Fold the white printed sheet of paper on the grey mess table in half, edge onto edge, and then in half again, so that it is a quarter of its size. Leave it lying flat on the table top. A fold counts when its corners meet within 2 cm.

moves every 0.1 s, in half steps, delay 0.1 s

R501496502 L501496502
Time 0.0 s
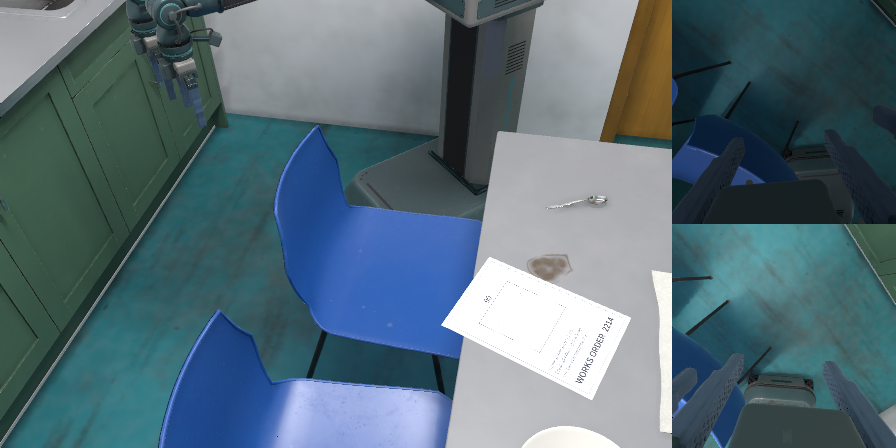C545 R388697566500600500451500587080e406634584 L409697538500600500451500587080e431634551

L502496499
L506496491
L514496477500498500500
L523496460500496500500
L534496443500496500500
R502496501 L544496427500496500500
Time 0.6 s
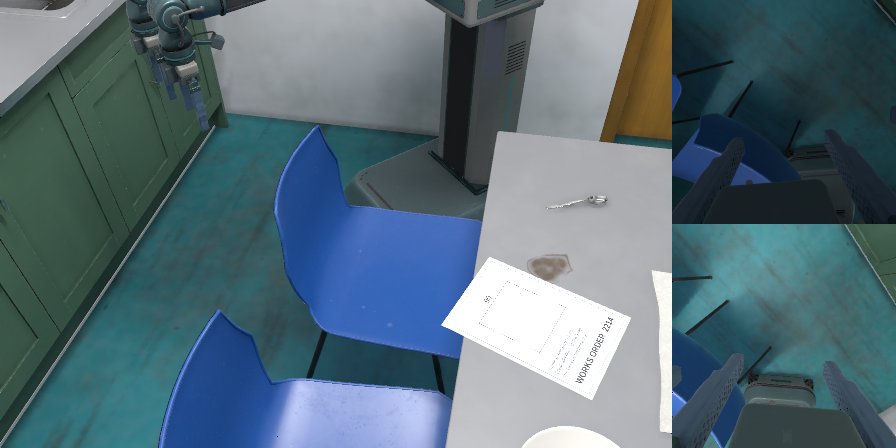C545 R388697566500600500451500587080e406634584 L412697534500600500449500586080e433634547

L555496415500494500500
L567496402500492500500
L580496391498492499500
L592496384498492499500
L608496377500490500500
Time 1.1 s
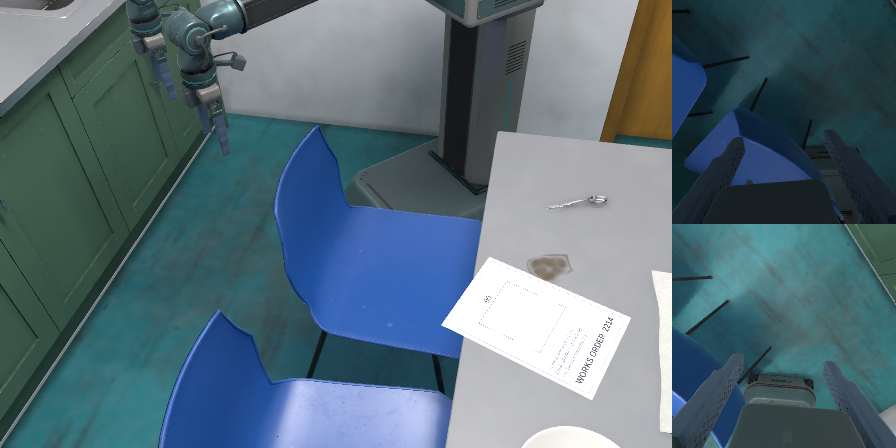C545 R388697566500600500451500587080e406634584 L430697507500600500444500583080e451634520

L620496374500488500500
L634496374498488499500
L646496377498488499500
L657496382498488499500
L666496386500488500500
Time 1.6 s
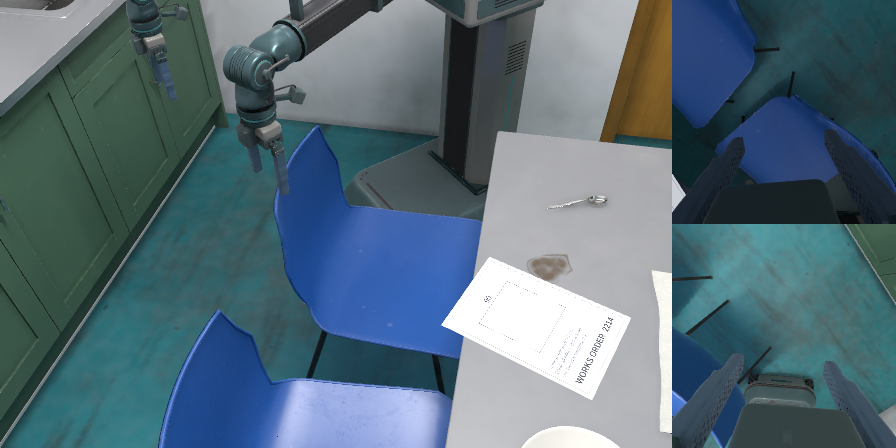C545 R388697566500600500451500587080e406634584 L460697477500600500437500577080e475634497

L674496395500488500500
L678496406498488499500
L678494418498488499500
L682494430499488498500
L678496443499490498500
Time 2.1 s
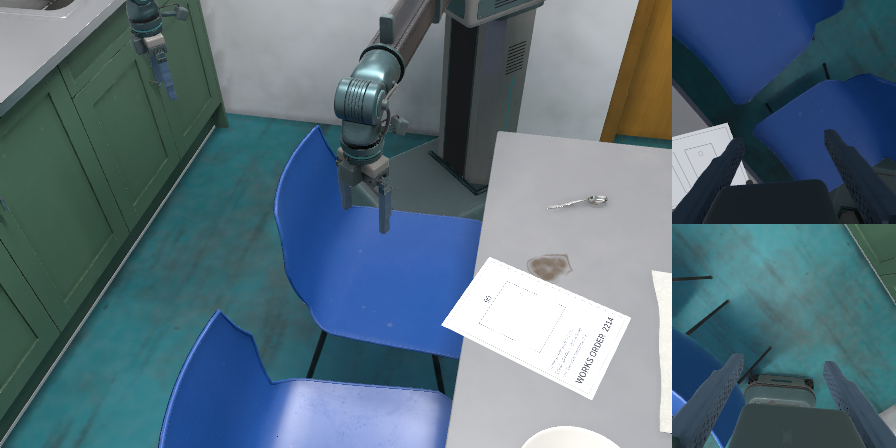C545 R388697566500600500451500587080e406634584 L505697449499600500428499570080e515634473

L671496454498490499500
L662494464500490500500
L652494473501490498500
L639496481499492498500
L625494489498494499500
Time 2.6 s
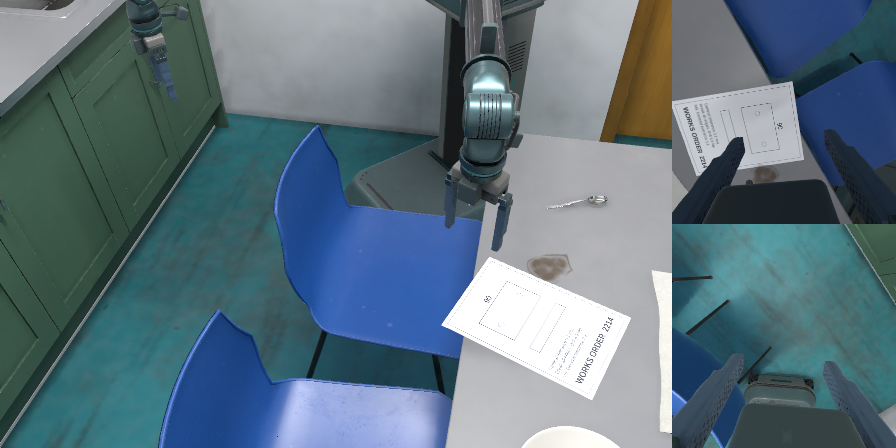C545 R388697566500600500451500587080e406634584 L550697437499600501422499563080e553634462

L607494495500494500500
L590496497500494500500
L570496500
L551496501499498498500
L528494503499498498500
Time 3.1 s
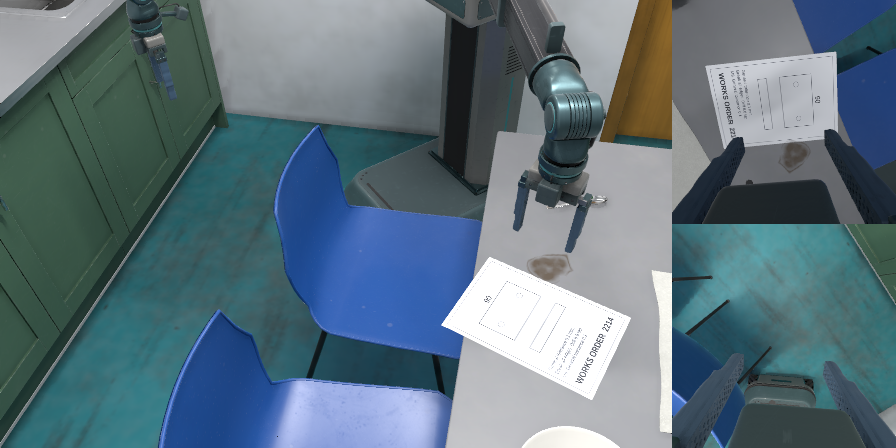C545 R388697566500600500451500587080e406634584 L576697435499600500419499559080e576634460

L512496503
hold
hold
L501496502
L503496505
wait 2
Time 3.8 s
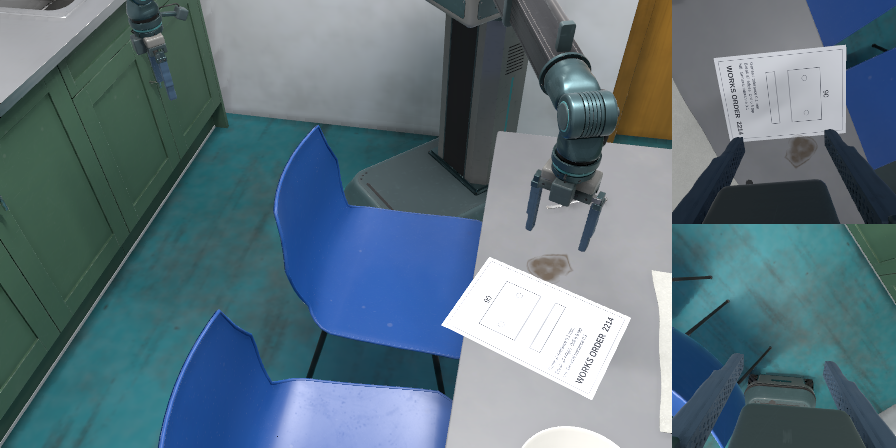C545 R388697566500600500451500587080e406634584 L580697435500600500419500558080e579634460

L501496502
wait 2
R499502502 L501500502
R499510502e500514500 L501510502e501514496
R501522502e500524500 L499520502e501524496
R501532502e500534500 L499530502e501534498
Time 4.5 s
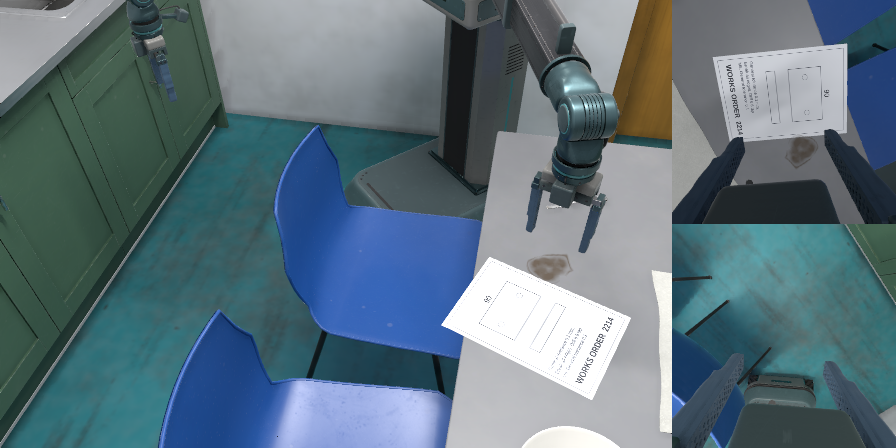C545 R388700566500600500451500587080e406637584 L581700435500600500419500558080e579637461

R501540502e500542500 L499540502e501542498
R499548502e500546500 L501548502e501546498
R501556502e500546500 L501556502e501546498
R501556502e500546500 L501554504e501546498
R501554502e500546500 L501552504e501546498
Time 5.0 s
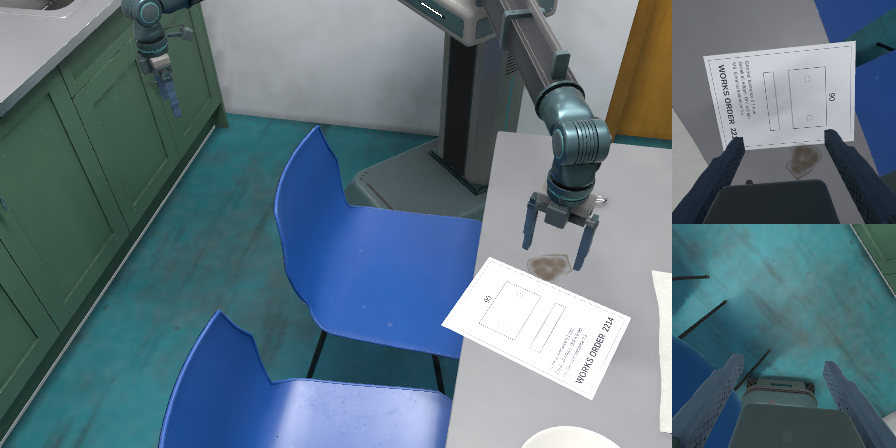C545 R388711566500600500451500587080e406646584 L580711435500600500419500558080e579646460

R499556502e500546500 L499554502e501546498
R499554502e500544500 L499554502e501544496
R501554504e500544500 L499552502e501544496
R501554504e500546500 L501552502e501546498
R501558502e500546500 L501556502e501546496
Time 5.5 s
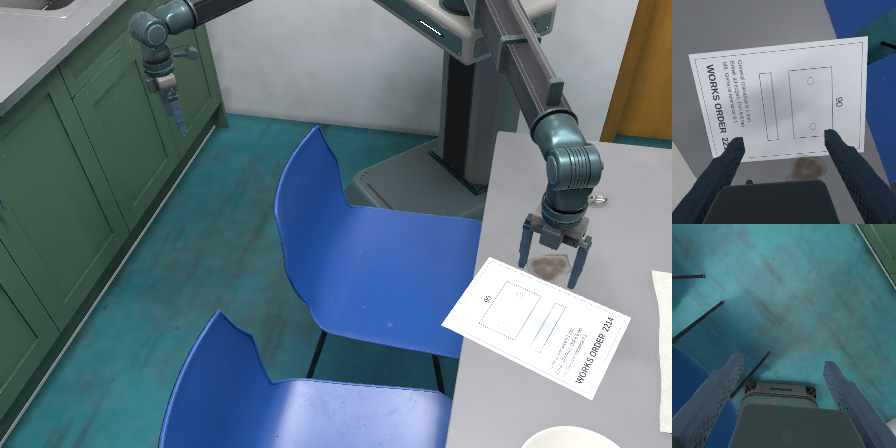C545 R388724566500600500451500587080e406661584 L580724435500600500419500558080e579661461

R499556502e501546498 L501556502e501546496
R499556502e501546498 L501554502e501546496
R499554502e500546500 L499552502e501546496
R501556502e500546500 L499554502e501546496
R501556502e500546500 L499554502e501546498
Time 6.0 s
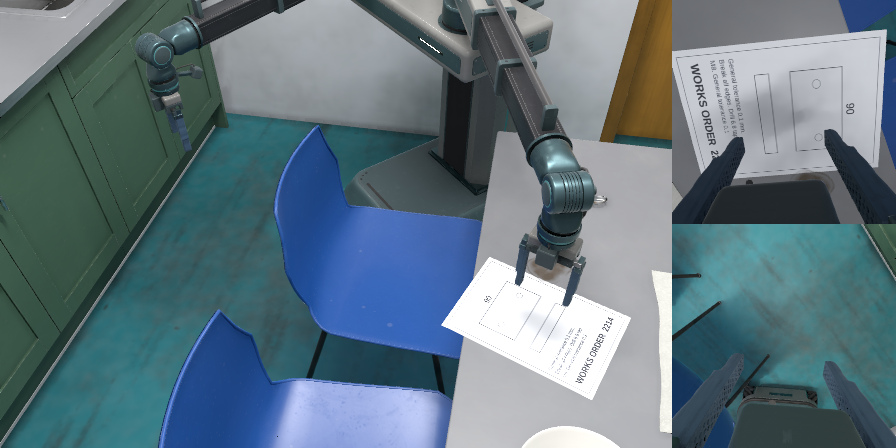C545 R388736566500600500451500587080e406671584 L580736435500600500419500558080e579671461

R501554502e500546500 L501554502e501546496
R501556502e501546498 L501554502e501546498
R499556502e501546498 L501554502e501546498
R499554502e501544498 L499554502e501544496
R499550502e500544500 L499550502e501544496
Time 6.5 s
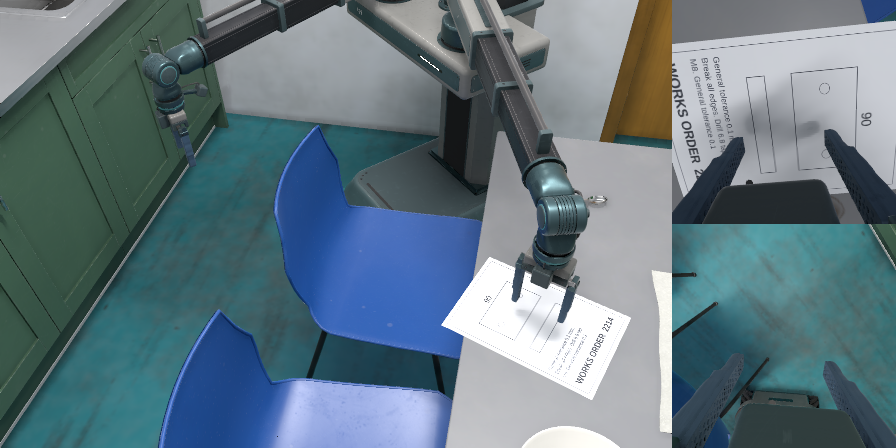C545 R388749566500600500451500587080e406686584 L580749435500600500419500558080e579686461

R501542502e500546500 L499542502e501546496
R501530502e500534500 L501528502e501534496
R501512502e501516498 L501512502e501516496
R502496501 L502496501
hold
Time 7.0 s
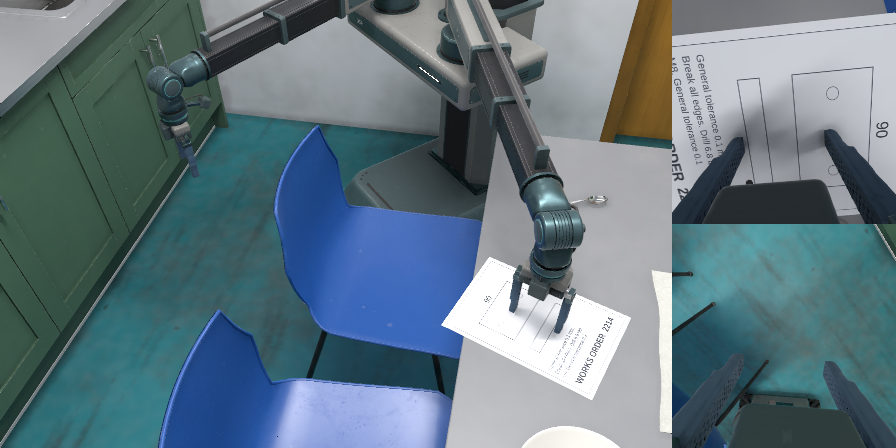C545 R388756566500600500451500587080e406693584 L580756435500600500419500558080e579693461

R499498502 L499496502
L499496502
hold
L499496502500500500490
L499496502500500500490
L501496502500500500490
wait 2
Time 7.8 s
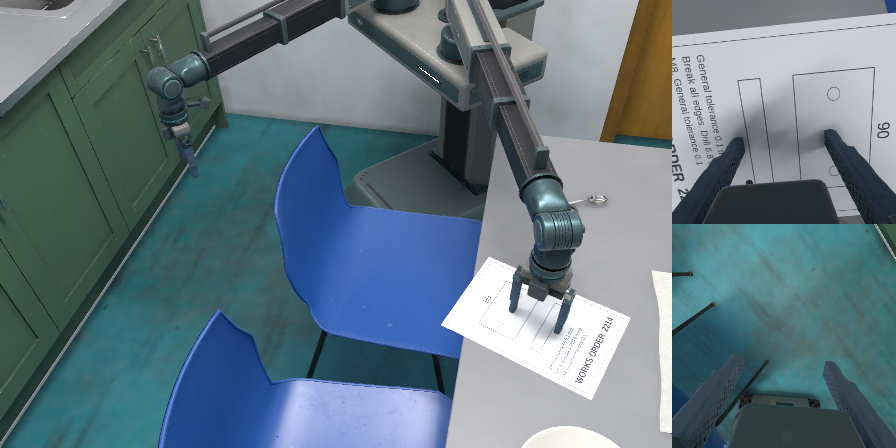C545 R388756566500600500451500587080e406693584 L580756435500600500419500558080e579693460

L499496502498500499496
hold
L499496502500500500500
hold
L502496501
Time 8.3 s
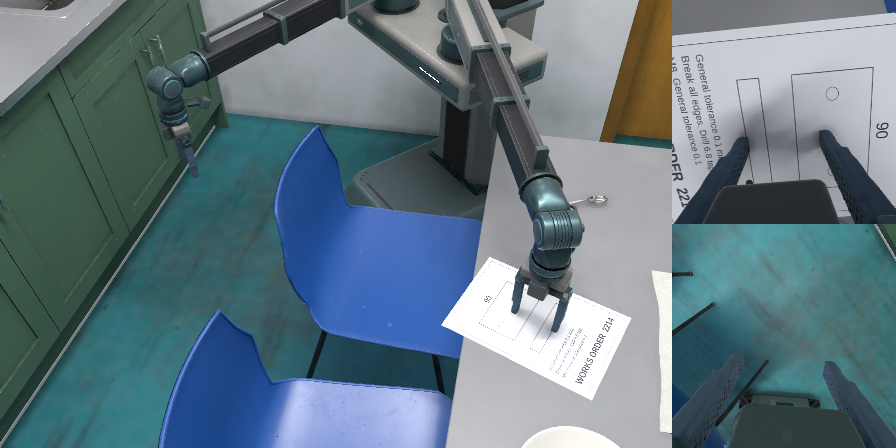C545 R388756566500600500451500587080e406693584 L580756435500600500419500558067e579693461

hold
hold
L501496502500500500514
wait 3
L499496502
hold
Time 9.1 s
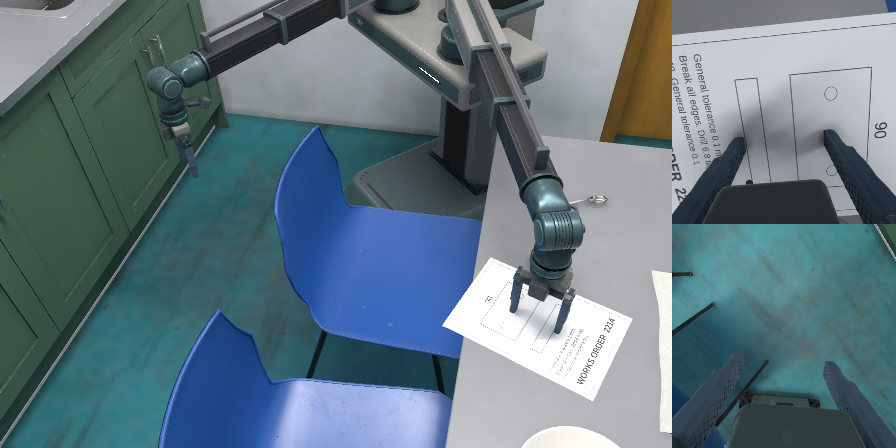C545 R388756566500600500451500587080e406693584 L581756435500600500419500558080e579693460

hold
hold
L499494502485500511500
L501490502474500520500
L506490502479500515500
L507494498493500504500
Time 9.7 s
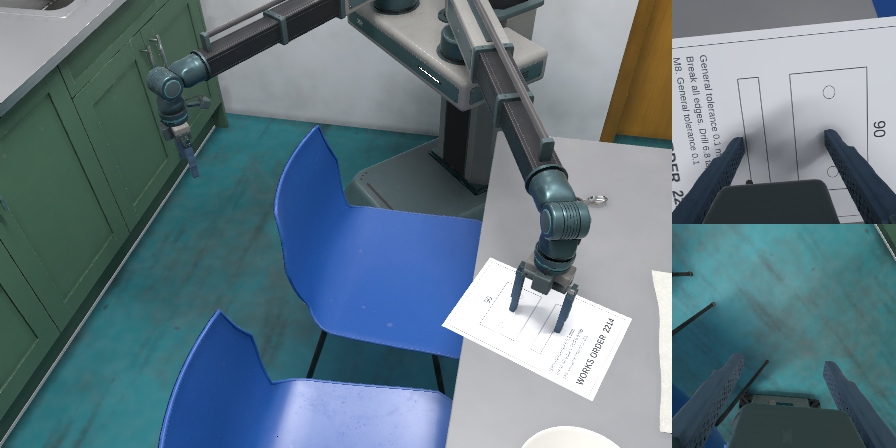C545 R388756566500600500451500587080e406693584 L581755435491599488419500558080e584693468

L503500497511500490500
L502502501525500484500
L500500500520500487500
L501496502508500494500
hold
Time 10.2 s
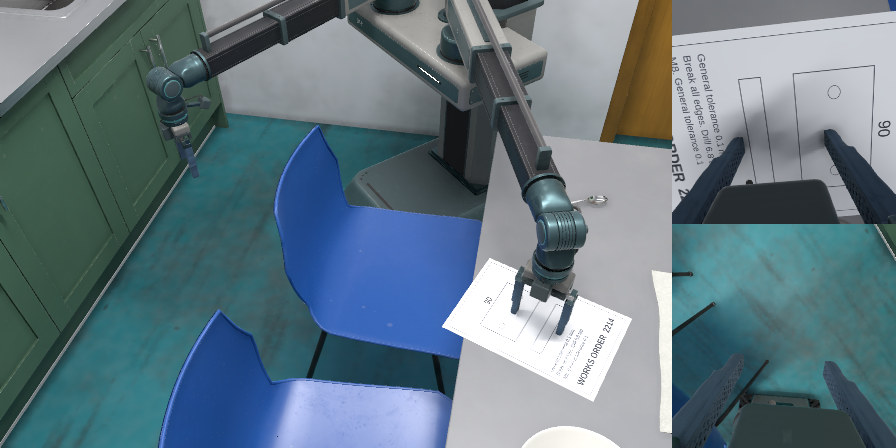C545 R388756566500600500451500587080e406693584 L581756434500600500419500558080e580693460

hold
hold
R501498502 L501498502
R501500502 L501500502
hold
R500500500
hold
hold
L501500502500500500490
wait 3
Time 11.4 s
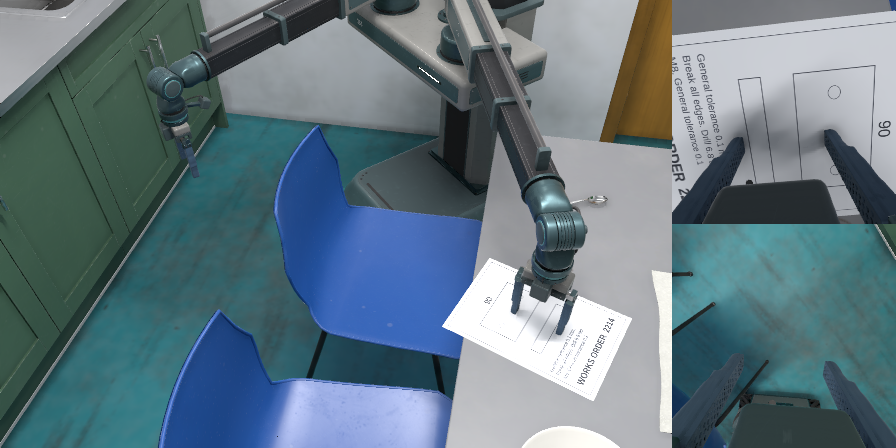C545 R388756566500600500451500587080e406693584 L581756434500600500419500558080e580693459

hold
L499500502500500500497
hold
hold
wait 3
L502500501490500508504
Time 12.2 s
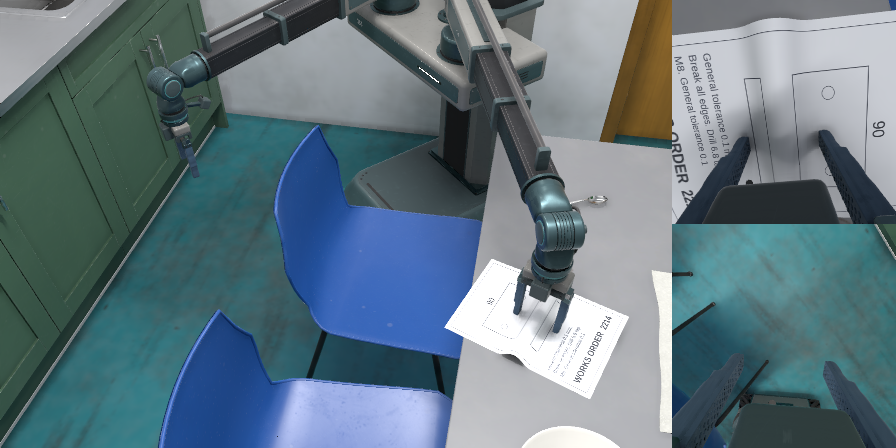C545 R388756566500600500451500587080e406693584 L581756435500600500419500558068e580693460

L502498501479500515500
L501496502480500513500
L502498501490500508500
L500498500497500503504
L500498500498500499496
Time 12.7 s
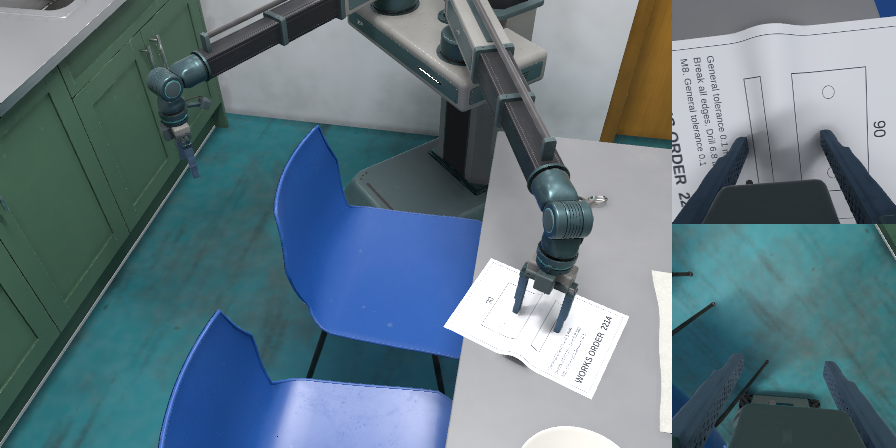C545 R388756566500600500451500587080e406693584 L581756435492599489419500558072e584693466

hold
L500498500499500502495
hold
L502498501
hold
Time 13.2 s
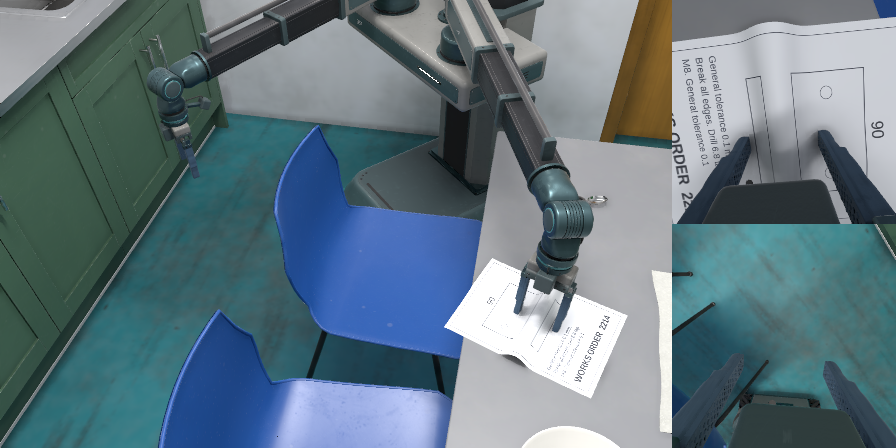C545 R388756566500600500451500587080e406693584 L581756435492599489419500558067e584693467

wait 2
L502496501497500503497
L502496501495500505500
L502494501493500504500
L502494501495500505500
L501494502495500505508
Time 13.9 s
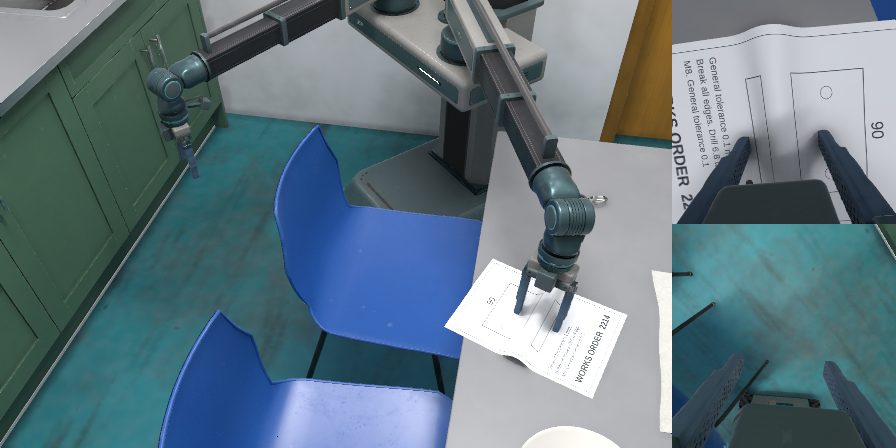C545 R388756566500600500451500587080e406693584 L581755435490598485419500558065e585693469

L501494502495500503497
L501492502495500503500
L501492502495500503500
L501492502495500503508
L499492502495500503497
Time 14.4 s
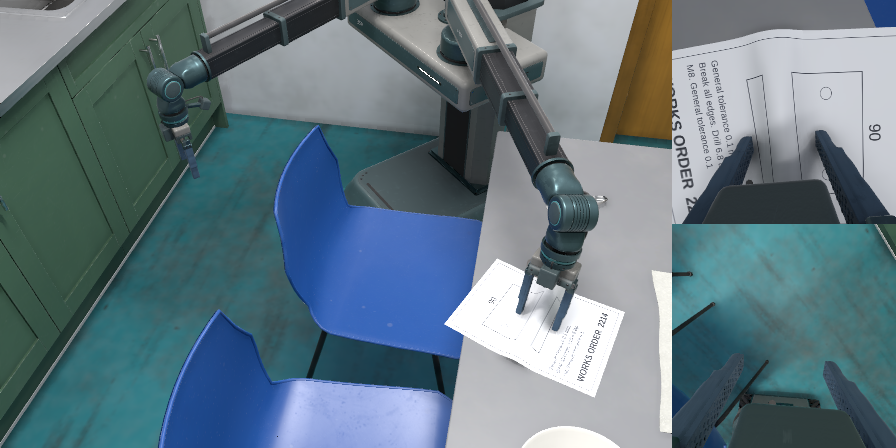C545 R388756566500600500451500587080e406693584 L581755435487597482419500558061e587693471

L499492502495500503500
L501492502495500503500
L501492502495500503497
L501492502495500503500
L499492502497500503497
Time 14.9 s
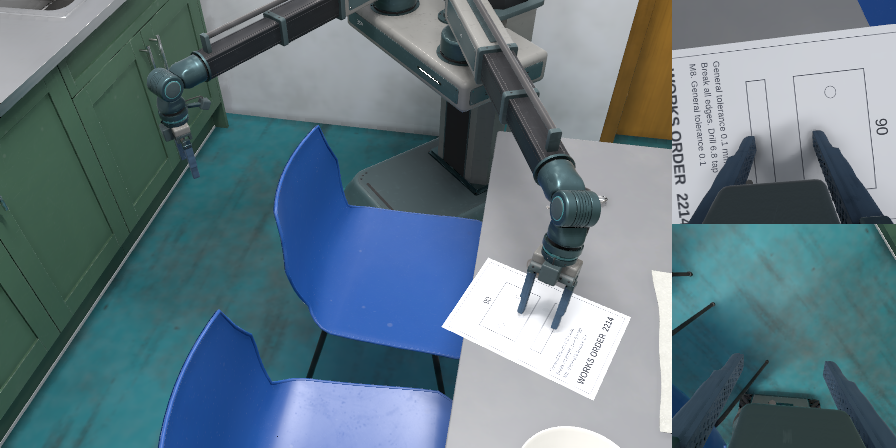C545 R388756566500600500451500587080e406693584 L581754435484596477419500558056e588693474

L499492502497500503500
L499492502495500503497
L499492502495500503500
L499492502495500503497
L501492502495500503500
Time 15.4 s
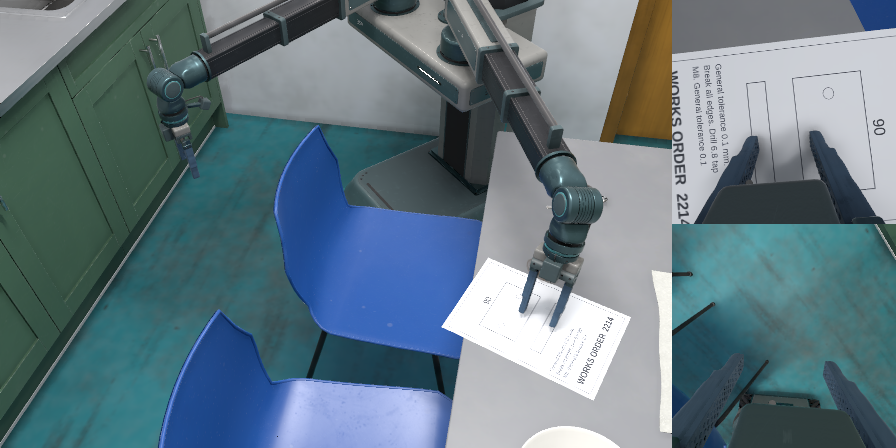C545 R388756566500600500451500587080e406693584 L581753435482595474419500558047e589693476

L501492502495500503497
L499492502495500503500
L499492502495500503497
L501492502495500503500
L501492502497500505497
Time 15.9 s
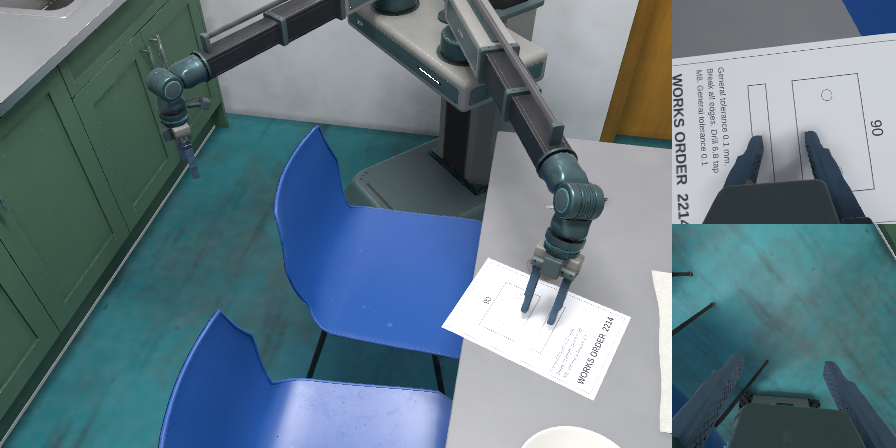C545 R388756566500600500451500587080e406693584 L581752435479593471419500558041e590693478

L502490501497500505500
L502492501495500503497
L501492502495500503500
L499492502498500501497
hold
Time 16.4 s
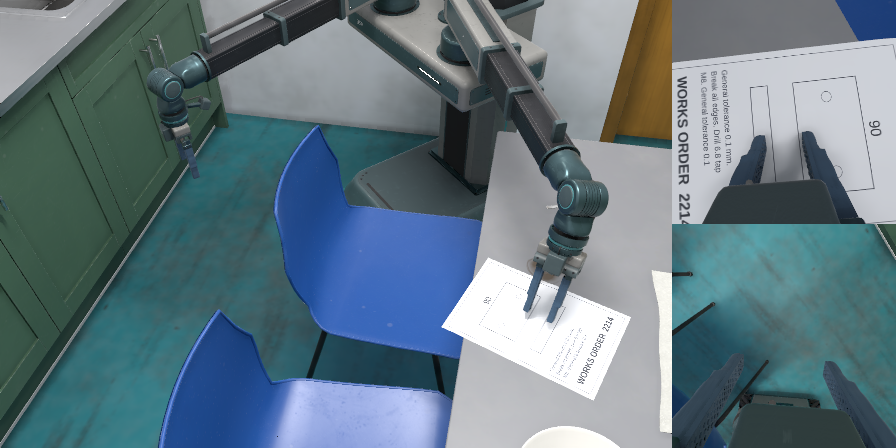C545 R388756566500600500451500587080e406693584 L581751435476592468419500558032e592693480

L499496502500500500497
hold
L501496502500500500497
hold
L501494504498500499497
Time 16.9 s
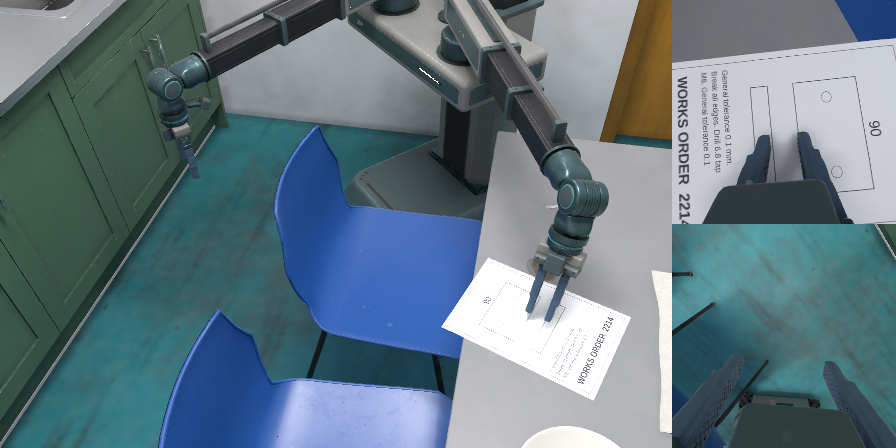C545 R388756566500600500451500587080e406693584 L581751435476592468419500558026e592693480

L501494504
L501494504500500500497
hold
L501496502500500500497
hold
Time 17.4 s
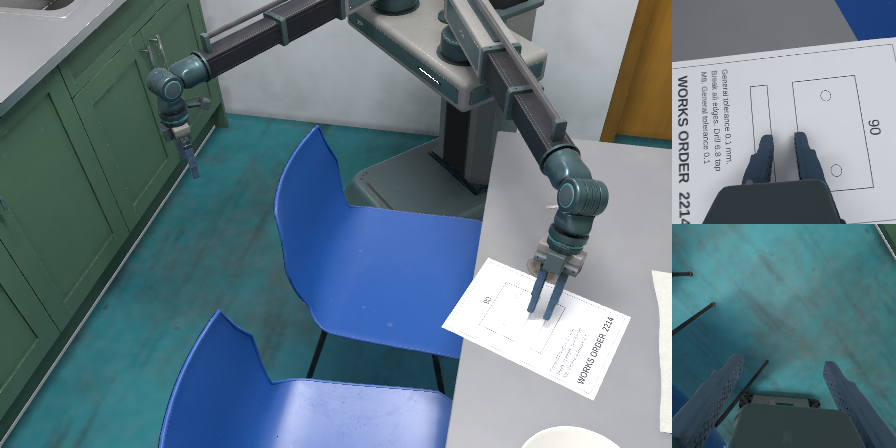C545 R388756566500600500451500587080e406693584 L581751435476591467419500558017e592693481

L499496502500500500497
hold
L499496502500500500497
hold
L501494502499500502497
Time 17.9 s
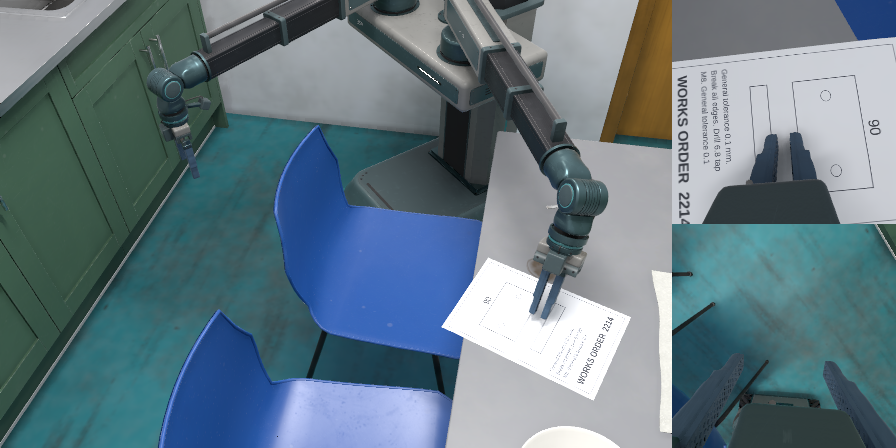C545 R388756566500600500451500587080e406693584 L581751435477592467419500558011e592693480

hold
L501496502500500500497
hold
L499496502498500499540
L500496500498500499540
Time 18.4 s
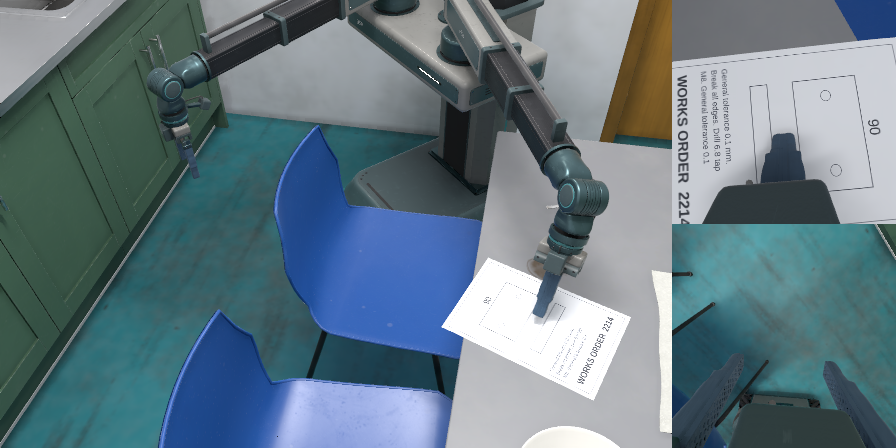C545 R388756566500600500451500587080e406693584 L581751435476591467419500558000e593693481

L499496502500500500540
L501496502500500500540
L501496502500500500540
L501496502500500500540
L499496502500500500540
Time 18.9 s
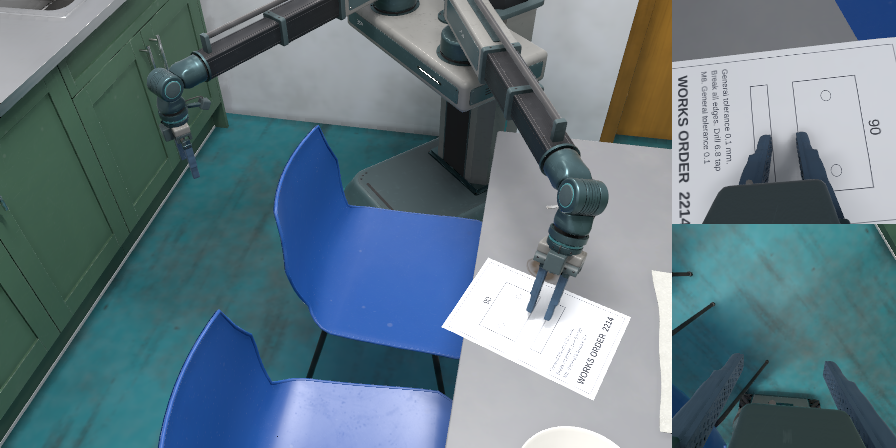C545 R388756566500600500451500587080e406693584 L581751435477592467419500558031e592693480

L499494502500500500540
L499494502500500500527
hold
hold
L501494502
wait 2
L499496502
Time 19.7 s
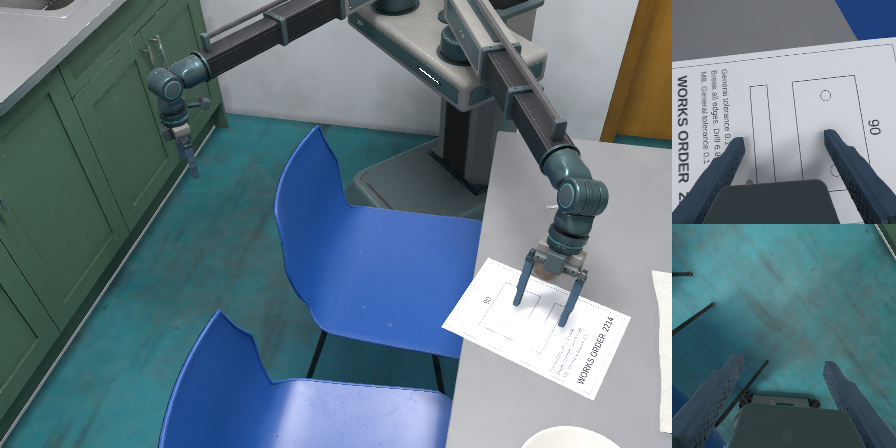C545 R388756566500600500451500587080e406693584 L581751435476592467419500558079e592693480

L499502502505500495500
L499508502512500493500
L500512500518498488500
L502512501521498485500
L499512502523500483500
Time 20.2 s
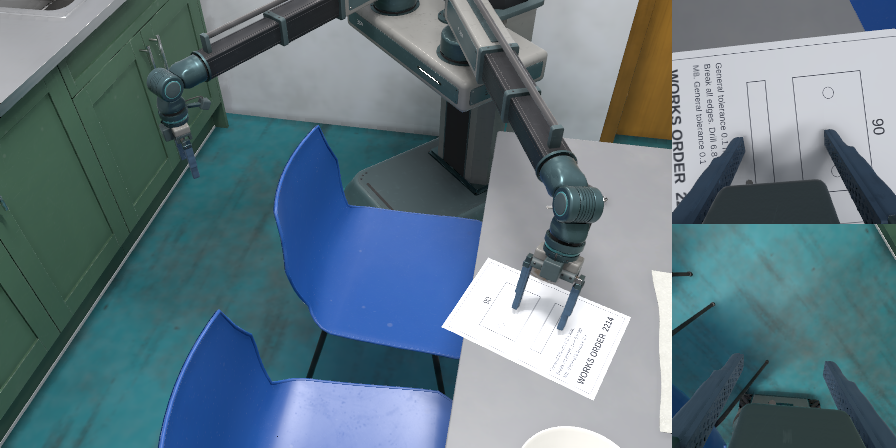C545 R388756566500600500451500587080e406693584 L581754435483596476418500557079e590693476

L499508504523500483500
L499506502523498483500
L499502502522498485500
L499502502518498488500
L499502502512498493500
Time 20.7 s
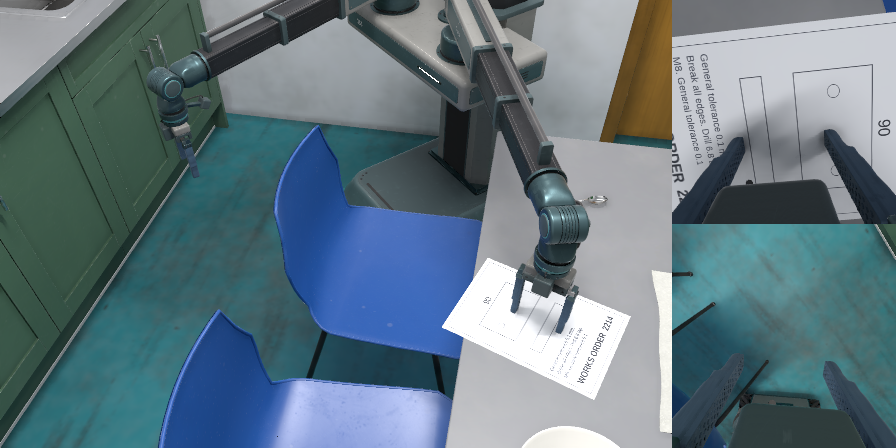C545 R388756566500600500451500587080e406693584 L581756435498600497418500557079e581693462

hold
L498500501502500499500
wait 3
L499500502500500500490
L498500501500500500490
L498500501500500500490
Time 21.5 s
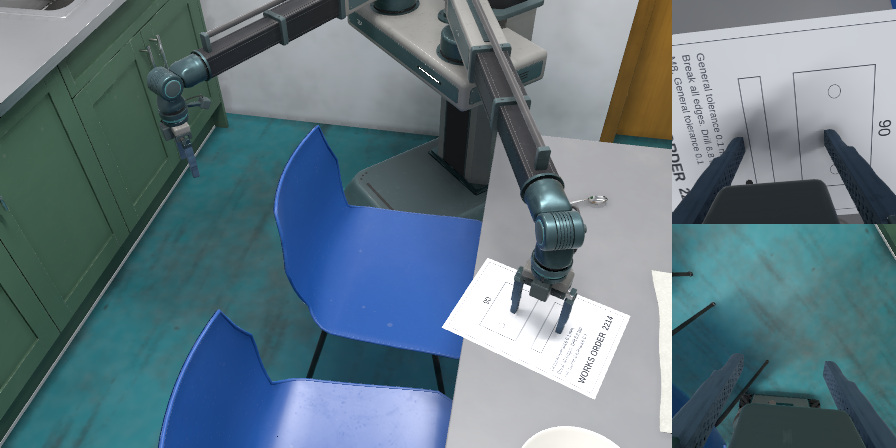C545 R388756566500600500451500587080e406693584 L581756435500600500418500557079e580693460

hold
L501500498499500502490
hold
hold
L500500500500500500500
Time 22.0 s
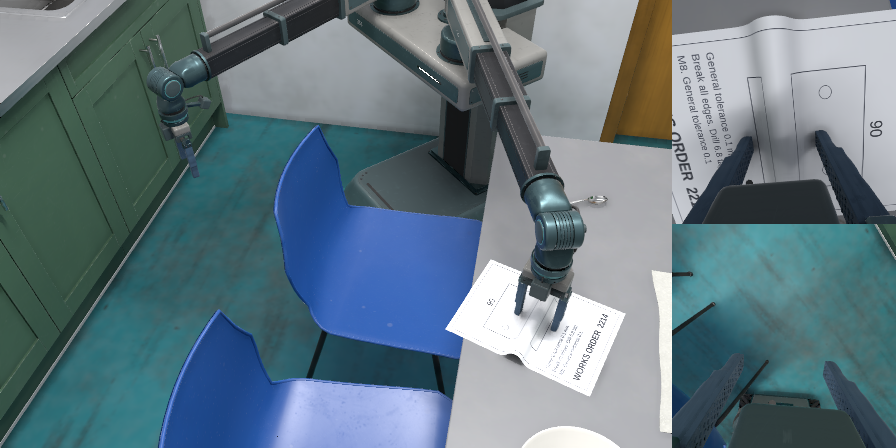C545 R388756566500600500451500587080e406693584 L581756435500600500417500556061e580693460

hold
L500500500
hold
L500500500500500500504
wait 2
L500500500500500500497
hold
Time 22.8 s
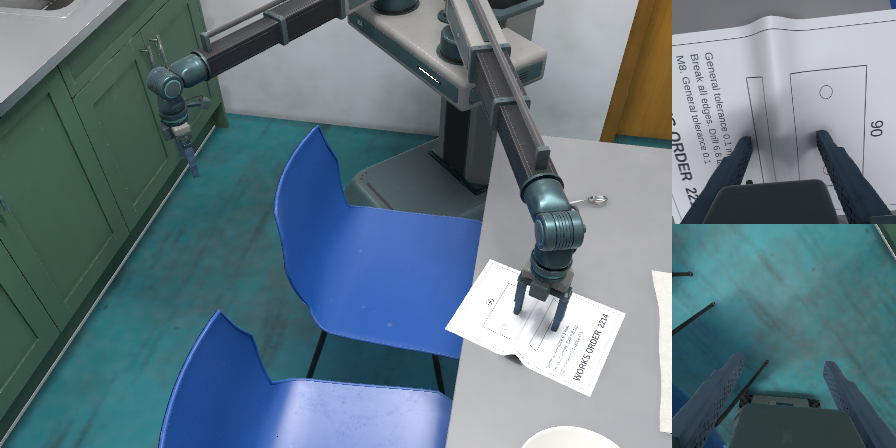C545 R388756566500600500451500587080e406693584 L581756435500600500417500556064e580693460

hold
L500500500499500502490
L500500500499500502490
hold
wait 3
L500500500495502503505
